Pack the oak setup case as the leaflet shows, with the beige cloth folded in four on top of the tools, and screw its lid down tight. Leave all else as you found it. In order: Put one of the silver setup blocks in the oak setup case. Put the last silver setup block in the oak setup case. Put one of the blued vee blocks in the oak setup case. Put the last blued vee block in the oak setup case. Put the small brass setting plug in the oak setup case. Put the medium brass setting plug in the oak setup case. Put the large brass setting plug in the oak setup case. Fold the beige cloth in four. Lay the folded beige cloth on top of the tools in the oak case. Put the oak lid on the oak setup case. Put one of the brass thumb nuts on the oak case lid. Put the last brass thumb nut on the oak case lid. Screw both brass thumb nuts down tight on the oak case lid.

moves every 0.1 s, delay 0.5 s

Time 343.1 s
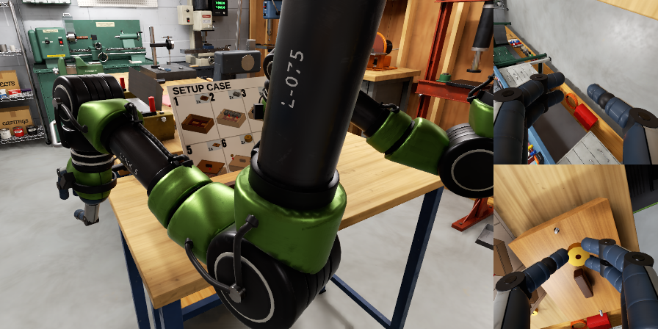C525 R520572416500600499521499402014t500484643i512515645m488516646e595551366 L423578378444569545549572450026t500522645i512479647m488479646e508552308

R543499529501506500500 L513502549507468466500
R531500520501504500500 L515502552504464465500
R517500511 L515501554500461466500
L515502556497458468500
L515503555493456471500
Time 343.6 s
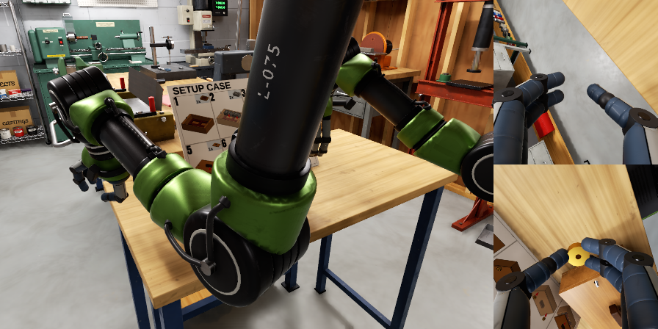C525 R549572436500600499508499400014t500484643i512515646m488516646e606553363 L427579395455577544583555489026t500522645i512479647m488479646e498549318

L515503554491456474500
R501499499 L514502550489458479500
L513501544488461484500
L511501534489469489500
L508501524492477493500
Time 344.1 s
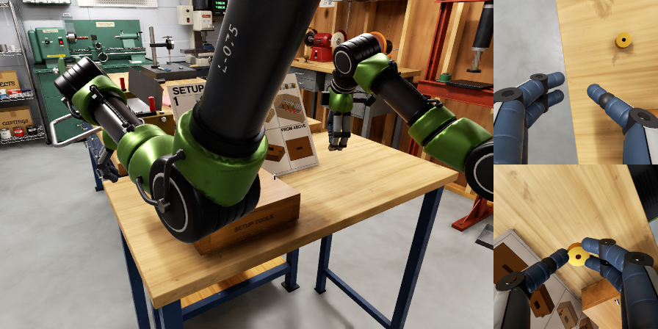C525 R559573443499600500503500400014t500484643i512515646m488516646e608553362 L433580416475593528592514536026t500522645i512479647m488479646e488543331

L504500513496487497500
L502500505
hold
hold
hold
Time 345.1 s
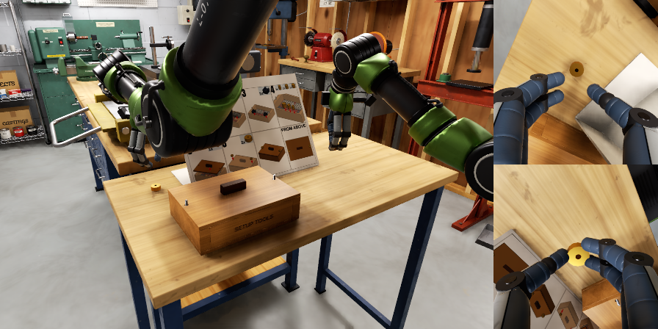C525 R559572443500600500503500400014t500484643i512515646m488516646e608553362 L440582439499600498547503588026t500522645i512479647m488479646e481529353

R500499499
hold
hold
L502506499t500506500i500494500m500494500
L503514499
L504525499
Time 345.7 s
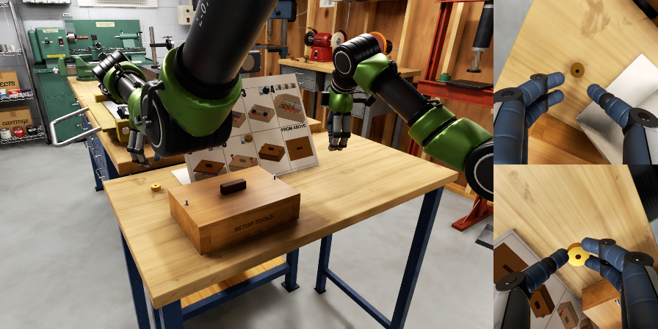C525 R559573443500600500503500400014t500484644i512515645m488516646e608553362 L440582439499600498548503588026t500522645i512479647m488479646e481529353

L503530500
L503532499
L502529498
L501525498
L501520498
L500512499
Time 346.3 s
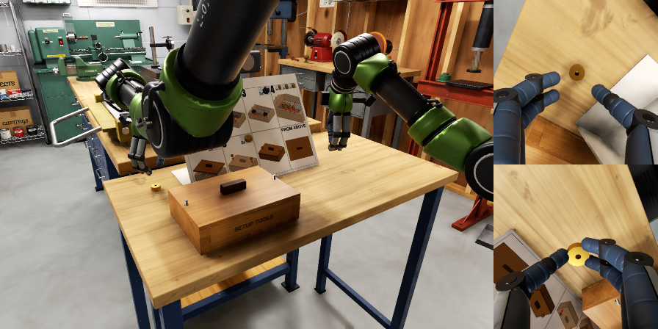C525 R559573443500600500503500400014t500484644i512515645m488516646e608553362 L440588439499600497548503588037t500528645i512474647m488474646e481529353

L501506499
hold
hold
hold
Rm500484493
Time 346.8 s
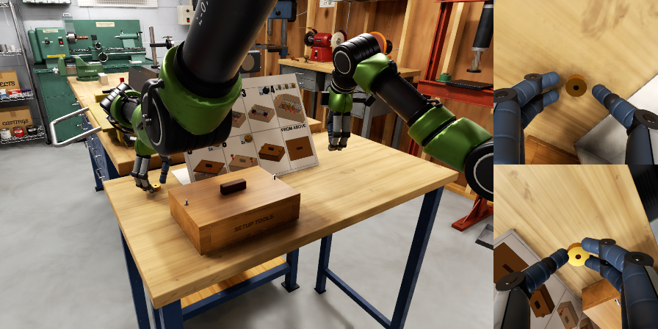C525 R559573443500600500503500400014t500484644i512515645m488516646e608553362 L441600439499600497548503588038t500528645i512473647m488473646e481528353

hold
Lt500492500i500509500m500508500
Lt500497500i500503500m500502500
Lt500489497i500509498m500509498
Lt500495500i500506500m500505500
Li500505500
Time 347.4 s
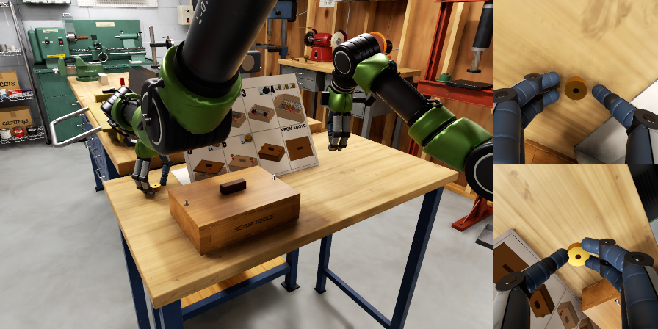C525 R559573443500600500503500400014t500484644i512515645m488516645e608553362 L441601439499600498548503588038t500528645i512473647m488473646e481528354

Lt500498501i500503500m500503501
Lt500497499i500503499m500502499
Lt500489496i500509497m500508497
Lt500484493i500513495m500511495
Lt500486494
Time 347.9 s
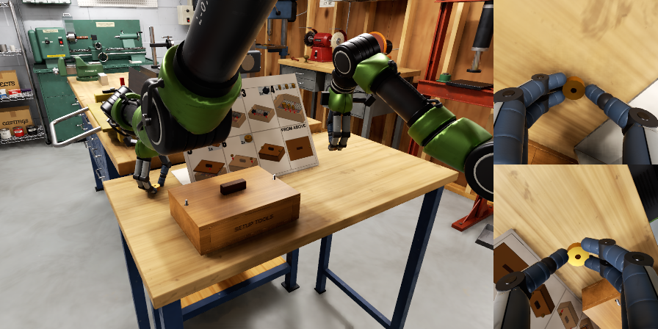C525 R559573443500600500503500400014t500484644i512514645m488516645e608553362 L441601439499600498548503588021t500519645i512481646m488481646e481528354

Lt500486494i500513495m500511496
Lt500487495m500511497
Lm500510497
hold
hold
hold
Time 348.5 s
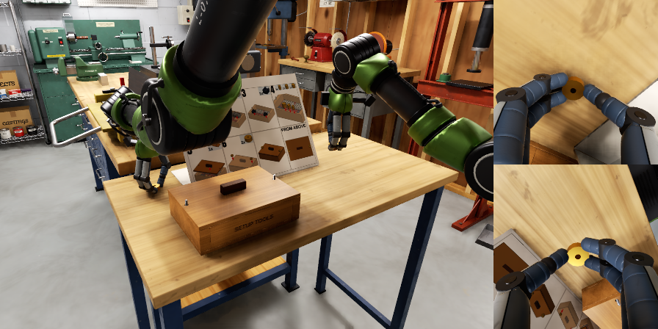C525 R559573443500600500503500400014t500484644i512514645m488516645e608553362 L441601439499600498548503588016t500516644i512483646m488483645e481528354

R501498499 L501497499t500488496i500512496
R501493499e498493502 L501492499e499491502
R501485499e498486502 L501485499e498483502
R500477500e498478502 L500477499m500509497e498475502
R501471499e497475503 L501470499e499473502
R501468499e497474504 L501467499e499473501
R501469499e497474503 L501469498e499473501
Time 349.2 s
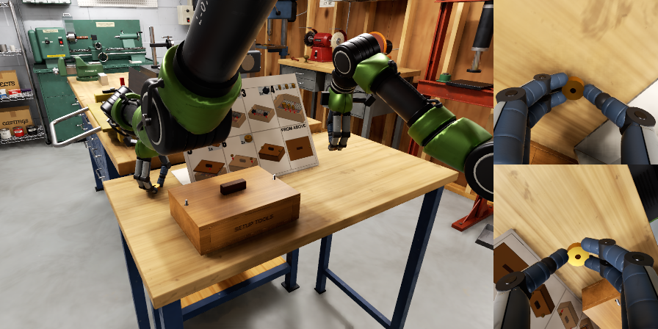C525 R559572443500600500503500400014t500484644i512514645m488516645e608552362 L441601439499600498548503588016t500516644i512483646m488483646e481528353

R501472499e498474503 L501472498t500489495i500511496e499472502
R500474499e499474502 L500473499t500489496m500508498e498471502
R501475499e499474502 L500474499e498471503
R501473499e498474502 L501472499e499472503
R501473499e498474502 L501472499e499472502
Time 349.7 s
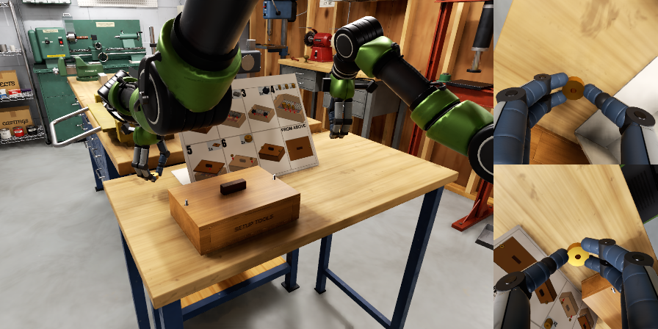C525 R559562443500600500503500400014t500484644i512514645m488516645e607542363 L441590439499600498548503588016t500517644i512483646m488483646e481518353

R501473499e498474502 L501472499e499472502
R501474499e499474502 L501474499e498471503
R501475499e499474501 L501475499e498471503
R500478499e500474500 L501478499e498470503
R500485499e500479500 L501484499e498475503
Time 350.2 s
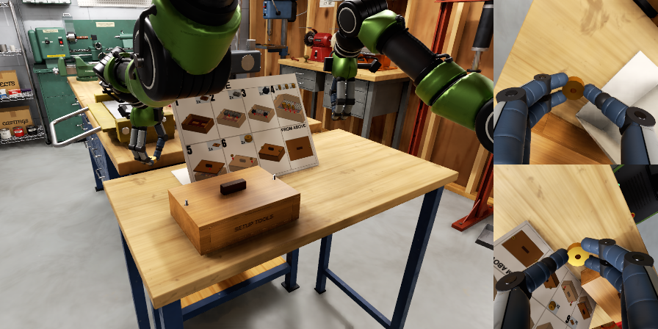C525 R559550443500600500503500400014t500484644i512514645m488516645e607531363 L441578439499600498548503588016t500517644i512483646m488483646e481507353

hold
R501497499
hold
hold
R492504499 L507499491500498500500
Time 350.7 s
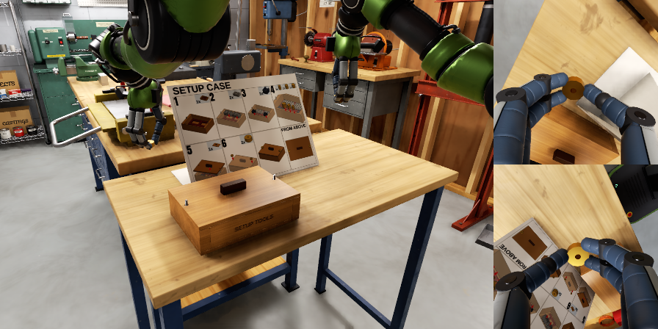C525 R559540443500600500503500400014t500484644i512514645m488516645e607522363 L441569439499600498548503588016t500517644i512483646m488483646e481498353

R482511500499498500500 L515500482499495500500
R467522501499496500500 L526503468499490500500
R455530502498494500500 L534504459499486501500
R444537502498493500500 L541507456500483500500
R438539502498493500500 L543508460500482500500t500487495i500512496m500510497
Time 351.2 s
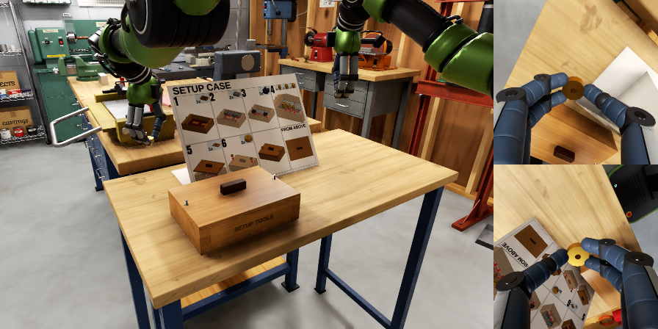C525 R559539443500600500503500400014t500484644i512514645m488516645e608519362 L441567439499600498547503588016t500517644i512483646m488483646e481494354

R436540503498492500500 L537510475499484500500t500486494i500514495m500511496
R437540503498492500500 L528510490499487500500t500485494m500512496
R441539502498492500500 L515507499
R446536501499493500500 L507504500
R456528500499495501500 L502501500500499500500
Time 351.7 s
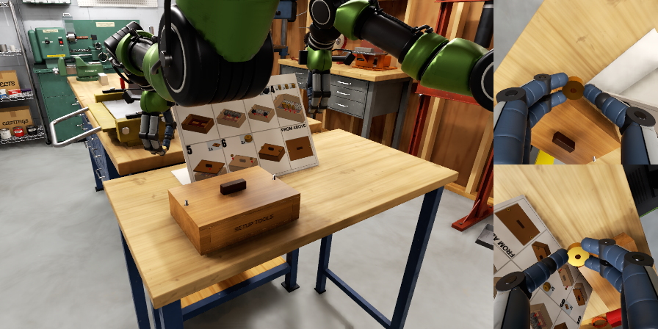C525 R539552445501600497511497401014t500484644i512514645m488516645e600518369 L455569423499600497528503596016t500517644i512483646m488483646e496511333

R468520499500496501500
R483510498500498501500 Lt500491497i500510497m500507498
hold
L502498499
R501499500 Lm500507497
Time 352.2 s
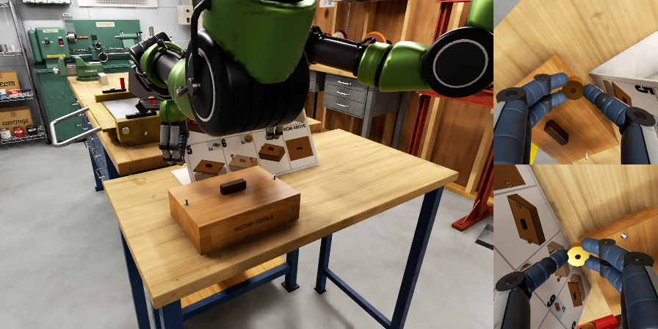C525 R514569446503600494522494403014t500484644i512514645m488516645e585513379 L462573420500600496517504598016t500516644i512483646m488484646e501513329

hold
hold
hold
B496499502
B484496509
